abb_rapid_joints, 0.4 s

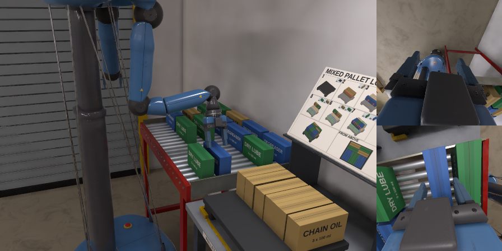R joints 20 -14 116 -20 -99 79, 311 -383 122, -9 -33 -94, -97 24 1, 67. L joints 69 21 89 0 -109 1, 251 658 184, 0 0 -100, 94 -34 0, 94. Torso joints 819. Base. Camera -542 -1395 687, 53 77 -34, 83 -56 1
T_ROB_R: MoveAbsJ [20.5,-13.8,115.7,-20.2,-99.4,79.4], vmax, fine, tool0;
T_ROB_R: g_MoveTo 66.8;
T_ROB_L: MoveAbsJ [68.8,20.7,88.8,-0.1,-109.4,1.3], vmax, fine, tool0;
T_ROB_L: g_MoveTo 94.0;
Set_torso [819.0];
Set_base [0.0,0.0,0.0];

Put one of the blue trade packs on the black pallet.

T_ROB_R: MoveAbsJ [20.5,-14.2,111.6,-19.9,-94.9,81.3], vmax, fine, tool0;
Set_base [0.1,0.1,0.0];
